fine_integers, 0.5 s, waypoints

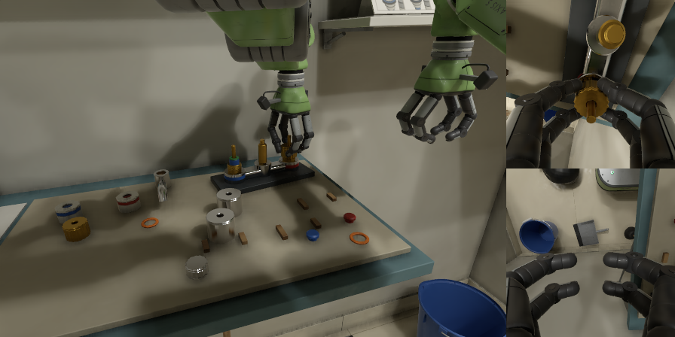R 425 -278 138, 0 0 -100, 0 100 0, 26, tips 19 -21 131, 18 21 131, -18 21 130, -18 -21 130. L 620 -61 78, 0 0 -100, 93 36 0, 16, tips 21 15 144, 18 -17 145, -18 -14 145, -18 18 145. Base. Camera -35 187 336, 89 -21 -41, -24 -97 -3
42478,-27833,13778,-21,-31382,4,2644,1859,-2139,13052,1842,2104,13053,-1842,2102,13014,-1842,-2100,13020,61992,-6067,7823,-17742,-25914,29,1582,2099,1458,14449,1842,-1724,14526,-1842,-1429,14456,-1842,1765,14550,0,0,0

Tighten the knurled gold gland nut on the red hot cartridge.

42493,-27806,13784,-22,-31383,24,2642,1858,-2194,13052,1842,2164,13058,-1842,2080,12986,-1842,-2077,12993,62125,-5777,9541,-17847,-25824,25,2850,2036,2280,14479,1842,-2451,14567,-1842,-2333,14503,-1842,2560,14580,12,-3,0
